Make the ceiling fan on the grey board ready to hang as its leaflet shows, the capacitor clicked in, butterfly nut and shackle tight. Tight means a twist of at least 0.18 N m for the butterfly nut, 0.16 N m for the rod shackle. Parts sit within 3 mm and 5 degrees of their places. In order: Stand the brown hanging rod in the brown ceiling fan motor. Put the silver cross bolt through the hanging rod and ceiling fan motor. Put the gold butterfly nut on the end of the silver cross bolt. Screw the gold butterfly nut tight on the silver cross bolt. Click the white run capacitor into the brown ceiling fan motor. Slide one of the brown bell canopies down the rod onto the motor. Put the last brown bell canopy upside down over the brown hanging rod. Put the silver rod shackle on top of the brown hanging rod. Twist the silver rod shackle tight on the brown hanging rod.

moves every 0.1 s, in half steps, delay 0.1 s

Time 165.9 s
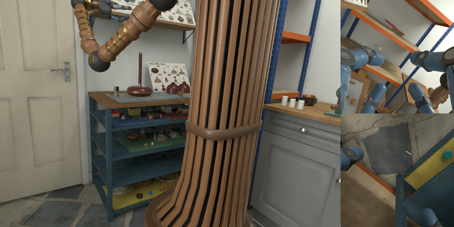C514 R598677635500600500447500585140t500420679i646500657m500580679r356500660e588552548 L426427607586492550502402481062t500541679i540500679m500459679r460500679e410510520

hold
R502500499
hold
R502500499
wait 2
Le490494489
Le476488472
Le468484460
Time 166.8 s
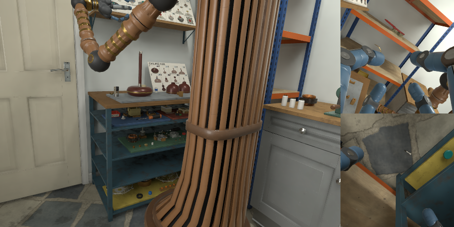C514 R598677635500600500447500585140t500420679i646500657m500580679r356500660e588552548 L426427607587493550502402481062t500541679i540500679m500459679r460500679e409510518

Le466480455
Le466476455
Le468474454
Le468472456
Le466468456
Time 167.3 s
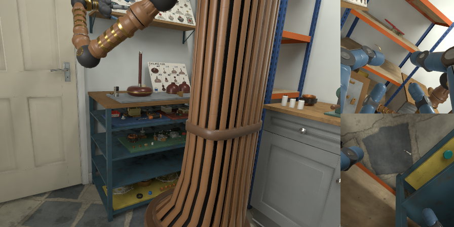C514 R598677635500600500447500585140t500420679i646500657m500580679r356500660e588552548 L426427607587492549502402481062t500541679i540500679m500459679r460500679e400504506

Le466466456
Le469462458
Le469458458
Le470456460
Le472454461
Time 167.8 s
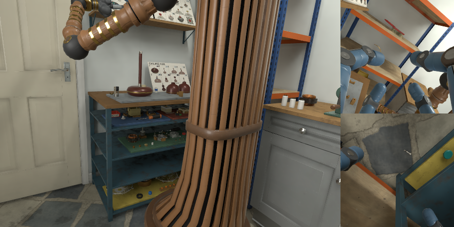C514 R598677635500600500447500585140t500420679i646500657m500580679r356500660e588552548 L426427607587492549502402481062t500541679i540500679m500459679r460500679e392495493

Le473450463
Le477454470
hold
hold
hold
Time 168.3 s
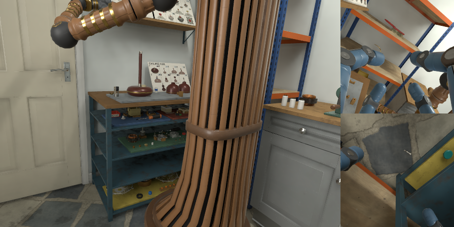C514 R598677635500600500447500585140t500420679i646500657m500580679r356500660e588552548 L426427607587492550502402481062t500541679i540500679m500459679r460500679e386484484

hold
R502502499 L504500499
R502508499e499508504 L504506499e499506503
R500514500e499516503 L504514499e499514503
R500520500e499524503 L502520499e499520504
R502528499e499528503 L502526499e499526504
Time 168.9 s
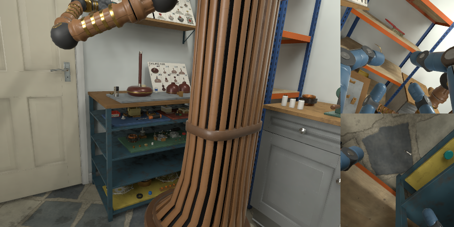C514 R598679635500600500447500585140t500420679i646500657m500580679r356500660e588553548 L426429607586492550502402481062t500541679i540500679m500459679r460500679e386486484

R502534499e501536502 L504532499e499534504
R500540500e501540502 L504538499e499540504
R500546500e499542504 L504544499e501544504
R502550499e499542509 L504550499e503548503
R502546499e500542506 L504546499e501546504
